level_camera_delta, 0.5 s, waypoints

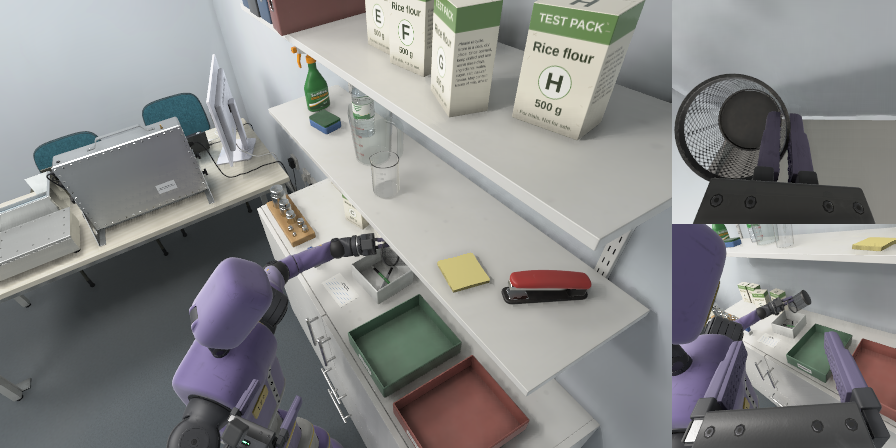R -181 633 276, 38 7 92, 92 4 -38, 68. L 57 927 874, 99 -14 -9, -3 -69 72, 7. Camera 1105, -9 69 72, 99 13 0

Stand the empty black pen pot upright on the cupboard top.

R500500500500500500500 L446481559552513533493
